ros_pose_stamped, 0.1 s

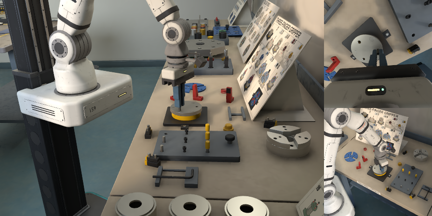R 454 68 66, 1 0 -100, -5 -100 0, 7. Base. Camera 981 -771 468, -53 75 -39, 83 56 -5
pose: {position: {x: 0.4541, y: 0.0677, z: 0.0658}, orientation: {x: 1.000, y: -0.025, z: 0.005, w: 0.002}}
gripper: {position: 0.0068}
base: {forward: 0.0000, left: 0.0000, turn_left: 0.000}

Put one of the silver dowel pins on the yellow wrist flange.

pose: {position: {x: 0.4542, y: 0.0678, z: 0.0566}, orientation: {x: 1.000, y: -0.025, z: 0.004, w: 0.002}}
gripper: {position: 0.0000}
